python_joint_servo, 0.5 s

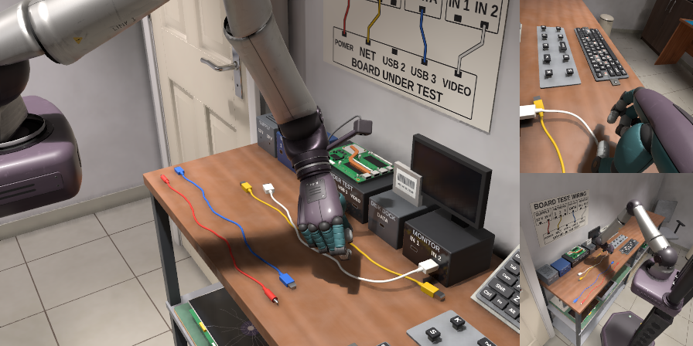R joints 27 68 24 90 97 -65 6, 524 -223 56, 29 -25 -92, -62 -79 1, 15, tips 17 26 106, 17 69 108, 6 43 74, -10 41 66, -22 39 59. Torso joints 852. Base. Camera 45 -872 637, 39 79 -47, 88 -47 -5
arm.servo_j([0.467, 1.188, 0.414, 1.571, 1.686, -1.141, 0.098])
arm.gripper.move(0.015)
arm.move_thumb(0.017, 0.026, 0.106)
arm.move_index(0.017, 0.069, 0.108)
arm.move_middle(0.006, 0.043, 0.074)
arm.move_ring(-0.010, 0.041, 0.066)
arm.move_little(-0.022, 0.039, 0.059)
torso.move(0.852)
base.move(0.000, 0.000, 0.000)

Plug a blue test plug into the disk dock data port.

arm.servo_j([0.447, 1.238, 0.475, 1.487, 1.975, -1.324, 0.303])
arm.move_thumb(0.017, 0.025, 0.106)
arm.move_index(0.017, 0.068, 0.108)
arm.move_middle(0.006, 0.044, 0.073)
arm.move_ring(-0.010, 0.041, 0.065)
arm.move_little(-0.021, 0.039, 0.059)
